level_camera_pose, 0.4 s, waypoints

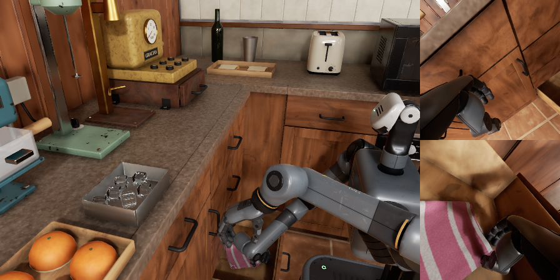R 218 1171 1045, 9 99 -7, 75 -2 66, 31, tips 16 24 123, 26 72 125, 6 71 125, -15 71 121. L 80 575 594, 8 100 -2, 95 -8 -29, 42, tips 17 -17 123, 26 -76 125, 6 -76 125, -15 -76 121. Camera 1301, 0 44 90, 100 1 0
R554793511509599493575498566031t500500500i500500500m500500500r500500500 L520644398508600498595492471042t500500500i500500500m500500500r500500500

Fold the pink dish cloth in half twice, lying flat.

R555794511509599493575498566015t501512498i499492499m500496499r501494500 L520644399507600498595492471042
